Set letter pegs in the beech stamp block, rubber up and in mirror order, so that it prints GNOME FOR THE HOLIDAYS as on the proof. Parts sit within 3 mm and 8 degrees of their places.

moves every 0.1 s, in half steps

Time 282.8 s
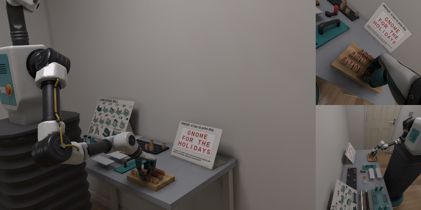C511 R475639540500600500570500571005t517533624i516561625m507545563r490543556l478542551e408573463

Rt500499500i500501500
Rt500497500i500503500
R500502502t500496500i500504500
hold
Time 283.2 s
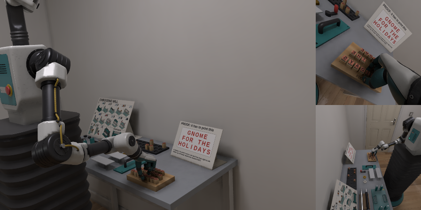C511 R475639540500600500570500571010t516530624i516564625m507545563r490543556l478542551e408574463

hold
hold
Ri500502500
R500488502i500502500
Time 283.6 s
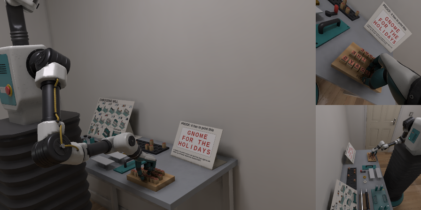C511 R475639540500600500570500571011t516529625i516565625m507545563r490543556l478542551e407574463

R500478502
R500470502t500499500m500500501
R502466502500502500500t499500500i499499501m500499511r500497511l501497509
R508456500500510500500t499505499i499498500r500497510l501497508
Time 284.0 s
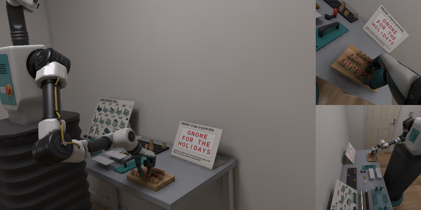C511 R475635540500600500570500571012t516528624i516566625m507544566r490542558l478541553e410571461

R518446499498524500500t500508498i500496499m500500506r500499504l500499503
R534434493498542502500t500502499i500500499m499500502r500500501l500500501
R548426490498558500500t500494500i500504500r500500501
R554424486500564500500t499477501i499519501m500500502
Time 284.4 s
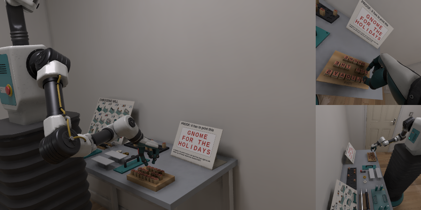C511 R482621538500600500588500547012t516529624i516567625m506543574r490540565l479539559e417568458

R550430486500562498500t499489501i499507501m500500501r500500502l500500501
R536446489500546498500t500484500i500514500
R522466493498530500500t500479500i500520500
R510482498498516500500t500474500i500526499
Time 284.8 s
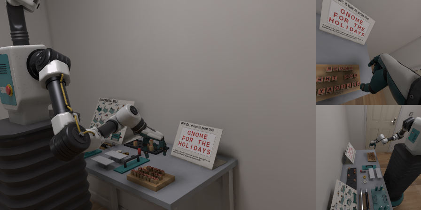C511 R489612536500600501598500521041t515509625i515586626m506543574r490540566l478539559e424567460

Rt500480499i500519498
Rt500489498i500509498
hold
R500498502
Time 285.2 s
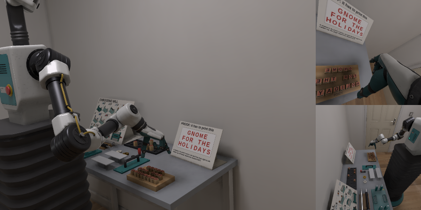C511 R489612535500600500598500519071t515488623i515605624m506543574r490540566l478539559e425567461

hold
hold
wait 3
R498500504
hold
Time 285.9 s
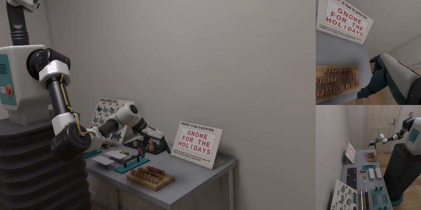C511 R489612535500600500598500519071t515488623i515605624m506543574r490540566l478539559e425567461

R498498504
hold
hold
hold
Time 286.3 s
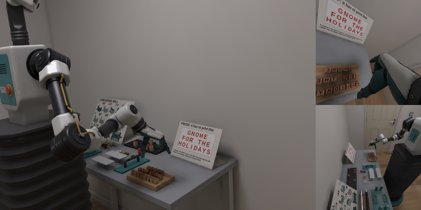C511 R489612535500600500598500519071t515488623i515605624m506543574r490540566l478539559e424568461

hold
hold
hold
hold
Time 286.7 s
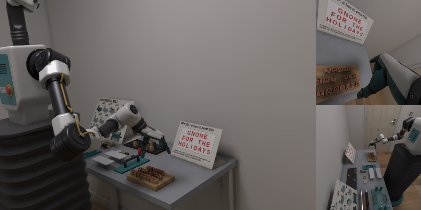C511 R489612535500600500598500519071t515488623i515605624m506543574r490540566l478539559e424568461

hold
hold
hold
hold
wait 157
done
